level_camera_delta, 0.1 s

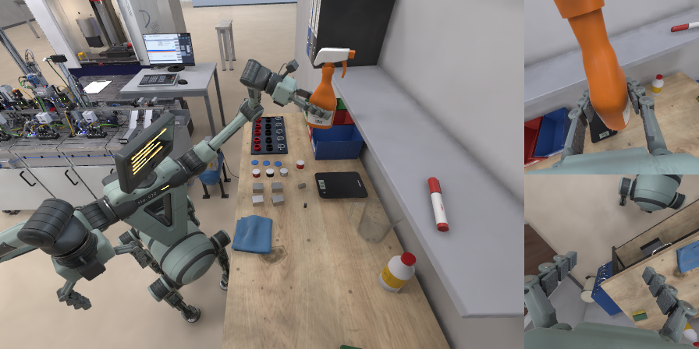R -359 550 223, 0 100 0, 71 0 71, 116. L 178 350 654, 90 38 -21, -23 0 -97, 50. Camera 826, -2 69 73, 100 4 0

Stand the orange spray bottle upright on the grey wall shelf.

R499500500 L508457518500498499491
